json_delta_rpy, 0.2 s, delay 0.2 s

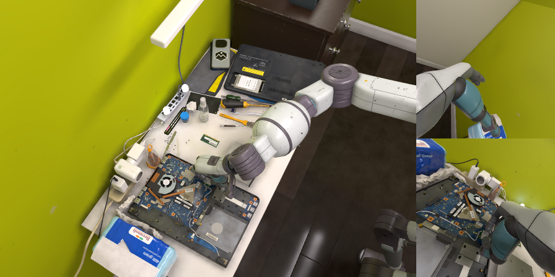R 812 178 775, 0 0 -100, 100 -2 0, 5, tips 24 40 134, 26 77 137, 8 54 93. L 631 605 1034, 95 -22 -22, -20 -97 12, 119, tips 21 13 152, 30 -130 154, 6 -130 154. Camera 555 599 1948, 25 -42 -87, -88 -48 -2

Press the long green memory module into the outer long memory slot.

{"right": {"position": {"x": 16.0, "y": -32.8, "z": 14.7}, "rotation": {"roll": -0.1, "pitch": -4.2, "yaw": 0.3}, "grip": 0.24, "thumb": {"thumb_x": 0.0, "thumb_y": -5.4, "thumb_z": 1.8}, "index": {"index_x": -0.6, "index_y": 4.2, "index_z": 1.3}}}
